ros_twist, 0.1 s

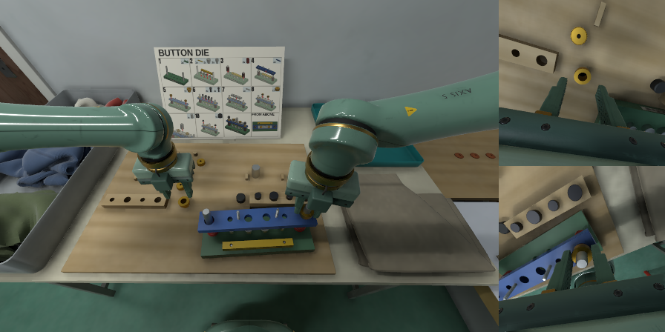R 365 -123 125, 0 0 -100, -25 -97 0, 29. L 435 178 80, 0 0 -100, 6 -100 0, 44. Base. Head 0 50. Camera 172 0 500, 64 0 -77, 0 -100 0

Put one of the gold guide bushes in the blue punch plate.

right_twist: {linear: {x: 0.000, y: 0.000, z: 0.000}, angular: {x: 0.00, y: 0.00, z: 0.00}}
right_gripper: {position: 0.000}
left_twist: {linear: {x: 0.000, y: 0.000, z: 0.000}, angular: {x: 0.00, y: 0.00, z: 0.00}}
left_gripper: {position: 0.044}
cmd_vel: {linear: {x: 0.000, y: 0.000}, angular: {z: 0.00}}
head: {pan: 0.00, tilt: 0.00}
